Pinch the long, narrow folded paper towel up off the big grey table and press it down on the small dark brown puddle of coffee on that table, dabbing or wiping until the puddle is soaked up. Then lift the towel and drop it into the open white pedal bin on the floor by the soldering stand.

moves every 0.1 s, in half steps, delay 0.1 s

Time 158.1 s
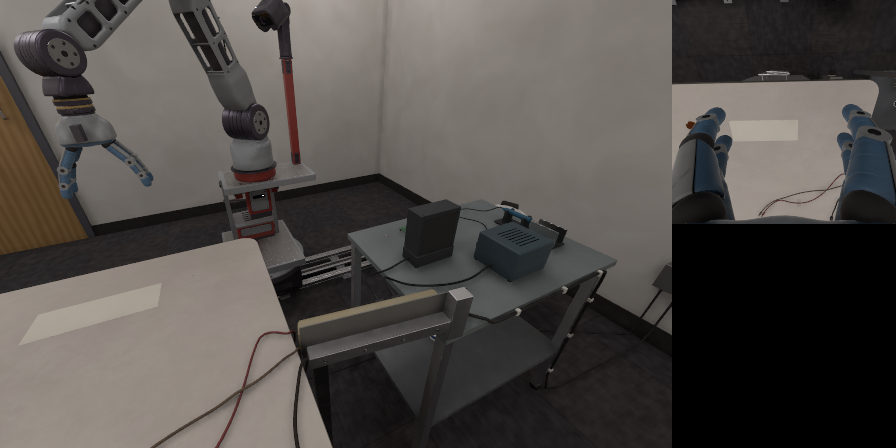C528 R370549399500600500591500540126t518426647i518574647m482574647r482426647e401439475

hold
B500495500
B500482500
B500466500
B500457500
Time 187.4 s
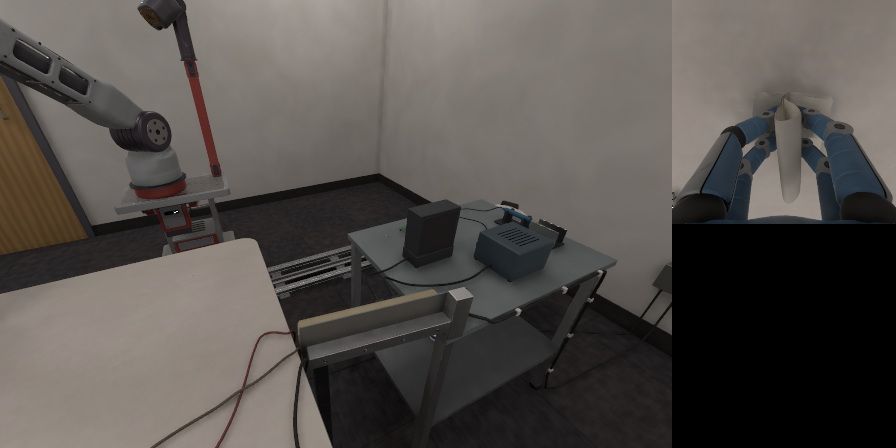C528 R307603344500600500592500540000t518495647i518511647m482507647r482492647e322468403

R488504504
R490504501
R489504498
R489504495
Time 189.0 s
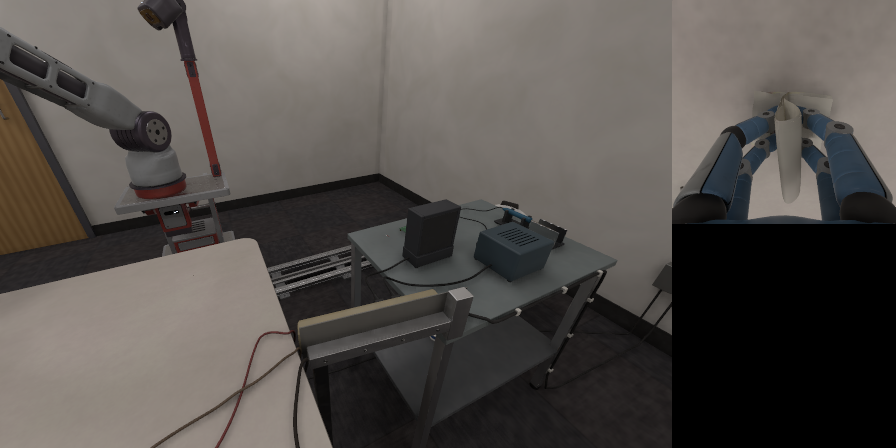C528 R305603337500600500592500540000t518495647i518511647m482507647r482492647e321472401

R512504493
R512504496
R511504498
R510504499
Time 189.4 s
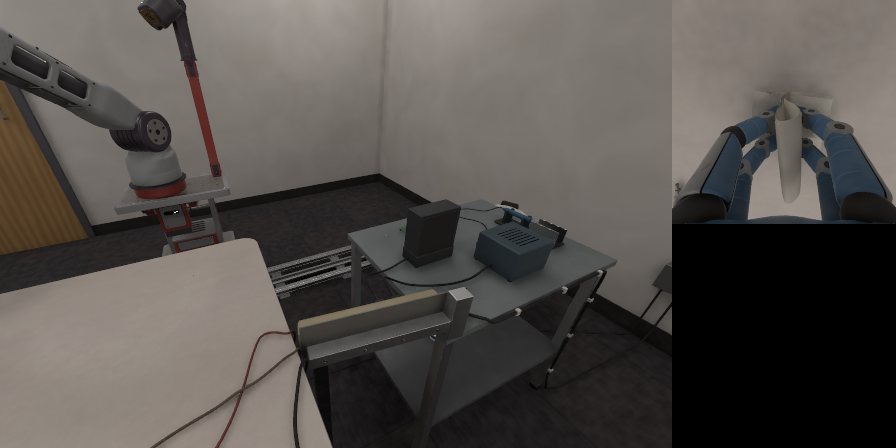C528 R307603336500600500592500540000t518495647i518510647m482507647r482492647e322472400

R512504501
R511504502
R508504506
R508504510
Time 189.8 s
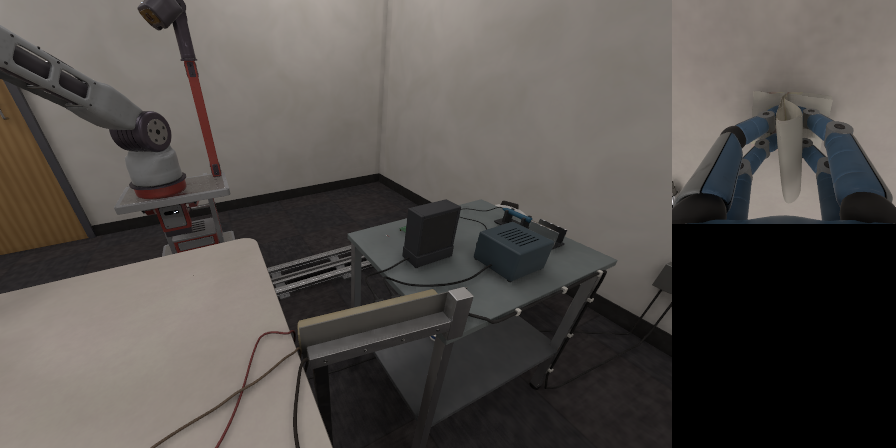C528 R309603337500600500592500540000t518495647i518510647m482507647r482492647e323471400

R507504512
R504504512
R504504512
R501504513
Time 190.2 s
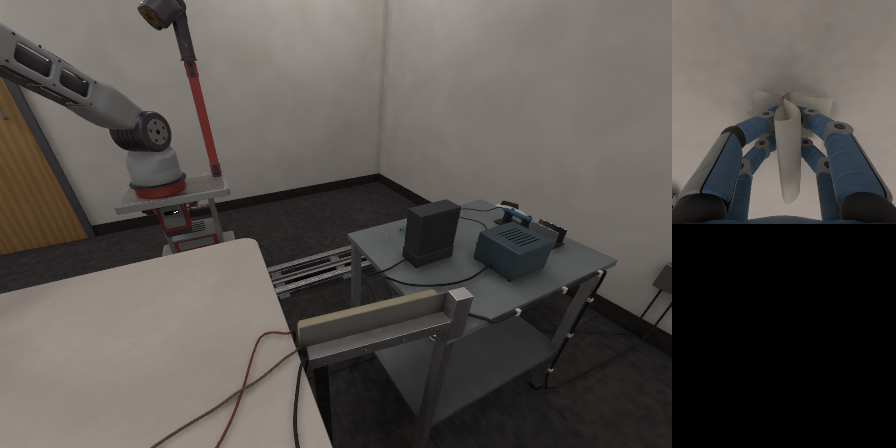C528 R310603339500600500592500540000t518495647i518510647m482507647r482492647e324470401

R500504514
R497504515
R495504514
R491504513
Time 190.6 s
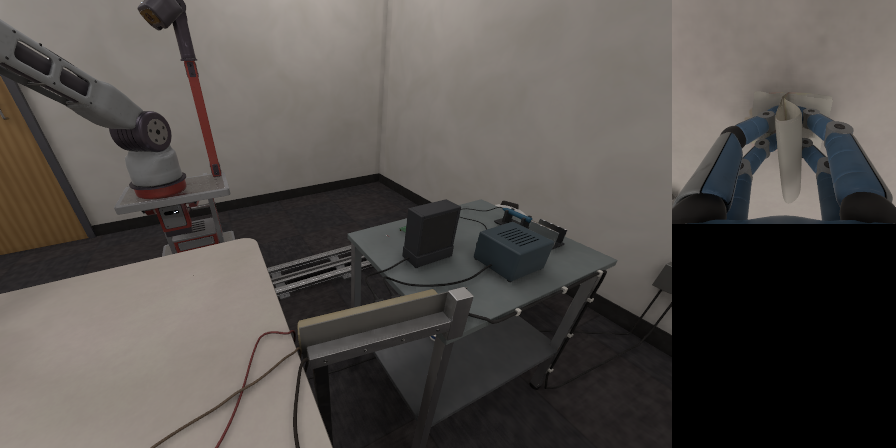C528 R309603341500600500591500540000t518495647i518511647m482507647r482492647e323469402

R489504512
R491504510
R490504508
R488504507
